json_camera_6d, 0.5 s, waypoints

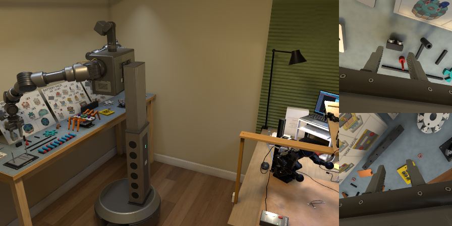R -687 -226 2505, -1 93 36, 83 -20 52, 45. L -1035 166 1867, 0 93 36, 39 -33 86, 51. Base. Camera 900, 0 -93 -36
{"right": {"position": [-0.687, -0.226, 2.505], "rotation": [-0.553, -0.306, 0.775, 0.833, -0.195, 0.518], "gripper": 0.045}, "left": {"position": [-1.035, 0.166, 1.867], "rotation": [-0.922, -0.143, 0.361, 0.388, -0.335, 0.859], "gripper": 0.051}, "base": [0.000, 0.000, 0.000]}

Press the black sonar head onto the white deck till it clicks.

{"right": {"position": [-0.687, -0.227, 2.505], "rotation": [-0.553, -0.305, 0.775, 0.833, -0.196, 0.517], "gripper": 0.045}, "left": {"position": [-1.037, 0.188, 1.874], "rotation": [-0.922, -0.143, 0.361, 0.388, -0.335, 0.859], "gripper": 0.051}, "base": [0.000, 0.000, 0.000]}
